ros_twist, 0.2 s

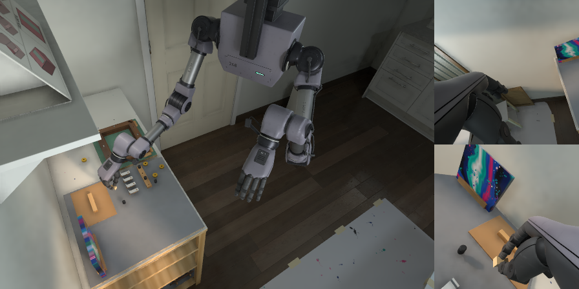R 604 -362 79, 6 -1 -100, 97 -24 6, 0, tips 14 37 124, 21 53 126, 5 43 64, -12 42 57, -27 39 52. L 520 209 436, 0 0 -100, -100 0 0, 96, tips 15 12 123, 26 -105 124, 5 -106 125, -16 -106 122, -40 -102 103. Base. Camera 1032 306 1142, -63 -26 -73, -46 88 8

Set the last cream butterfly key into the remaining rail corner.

right_twist: {linear: {x: -0.001, y: -0.002, z: 0.045}, angular: {x: -0.01, y: -0.01, z: 0.00}}
right_gripper: {position: 0.000}
right_thumb: {thumb_x: 0.000, thumb_y: 0.000, thumb_z: 0.000}
right_index: {index_x: 0.000, index_y: 0.000, index_z: 0.000}
right_middle: {middle_x: 0.000, middle_y: 0.005, middle_z: -0.004}
right_ring: {ring_x: -0.001, ring_y: 0.005, ring_z: -0.005}
right_little: {little_x: -0.001, little_y: 0.004, little_z: -0.006}
left_twist: {linear: {x: 0.000, y: 0.000, z: 0.000}, angular: {x: 0.00, y: 0.00, z: 0.00}}
left_gripper: {position: 0.096}
left_thumb: {thumb_x: 0.000, thumb_y: 0.000, thumb_z: 0.000}
left_index: {index_x: 0.000, index_y: 0.000, index_z: 0.000}
left_middle: {middle_x: 0.000, middle_y: 0.000, middle_z: 0.000}
left_ring: {ring_x: 0.000, ring_y: 0.000, ring_z: 0.000}
left_little: {little_x: 0.000, little_y: 0.000, little_z: 0.000}
cmd_vel: {linear: {x: 0.000, y: 0.000}, angular: {z: 0.00}}
